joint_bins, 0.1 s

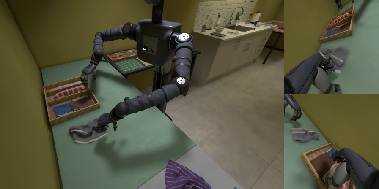R joints 30 73 -50 130 28 -55 59, 476 -275 161, 17 2 -98, 98 11 17, 60, tips 15 9 124, 21 85 126, 4 85 125, -12 84 122, -28 86 110. L joints 67 28 -81 62 102 -48 -47, 632 92 78, 0 -4 -100, -36 93 -4, 37, tips 14 -3 124, 21 -56 125, 4 -56 125, -12 -56 122, -28 -76 109. Torso joints 756. Base. Camera 930 568 732, -63 -48 -61, -62 78 2

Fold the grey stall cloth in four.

128 128 128 128 129 128 128 161 128 128 128 128 128 128 128 128 128 128 128 128 128 128 128 128 121 126 115 136 127 118 99 128 128 128 128 128 128 128 128 128 128 128 128 128 128 128 127 128 128 128
